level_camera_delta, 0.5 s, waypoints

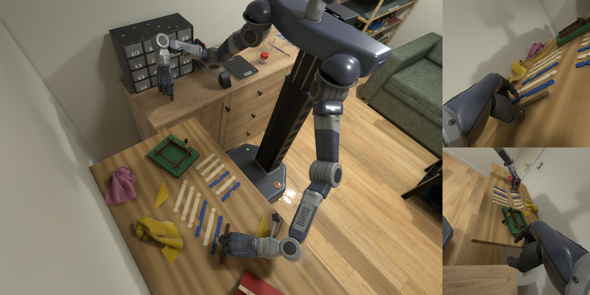R -180 771 835, 4 99 -15, 23 -16 -96, 21, tips 15 22 124, 15 72 126, 6 43 74, -10 40 66, -21 39 60. L 87 880 194, -49 87 10, 86 50 -10, 13, tips 15 -27 124, 15 -67 125, 6 -43 74, -9 -40 66, -22 -39 59. Base. Camera 904, 7 82 57, 100 -8 0

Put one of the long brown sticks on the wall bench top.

R500500500500500500499t500500500i500500500m500500500r500500500l500500500 L505480510501492496502t500502500i500500500m500500500r500500500l500500500 B500500500
